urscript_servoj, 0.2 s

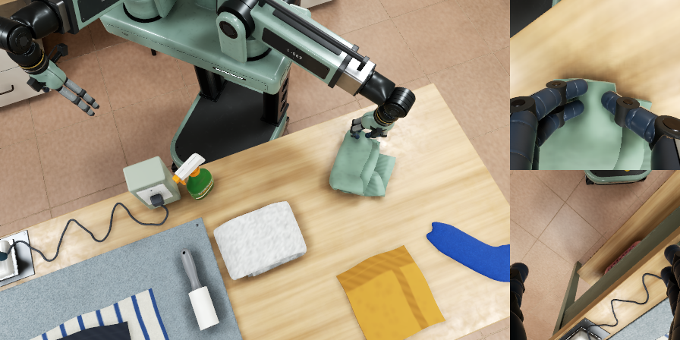R joints 0 113 3 0 -113 -90, 440 -170 1136, 0 0 -100, 0 100 0, 126, tips 0 -75 146, 12 74 147, -12 74 147. L joints 81 82 39 -2 -90 -158, 106 583 908, -5 -15 -99, -22 97 -13, 14, tips 0 15 143, 12 -15 145, -12 -18 145. Torso joints 707. Camera 700 507 2008, -30 -16 -94, -41 91 -2
servoj([0.0003, 1.9680, 0.003, 0.0000, -1.9678, -1.5710]) # right
rq_move(0) # right
set_thumb([0.000, -0.075, 0.146]) # right
set_index([0.012, 0.074, 0.147]) # right
set_middle([-0.012, 0.074, 0.147]) # right
servoj([1.4184, 1.4244, 0.039, -0.0295, -1.5789, -2.7656]) # left
rq_move(227) # left
set_thumb([0.000, 0.015, 0.143]) # left
set_index([0.012, -0.015, 0.145]) # left
set_middle([-0.012, -0.018, 0.145]) # left
set_torso([0.707])

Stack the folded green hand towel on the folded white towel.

servoj([1.4161, 1.4191, 0.039, -0.0312, -1.5719, -2.7629]) # left
rq_move(255) # left
set_thumb([0.000, 0.004, 0.139]) # left
set_index([0.012, -0.006, 0.141]) # left
set_middle([-0.012, -0.007, 0.143]) # left
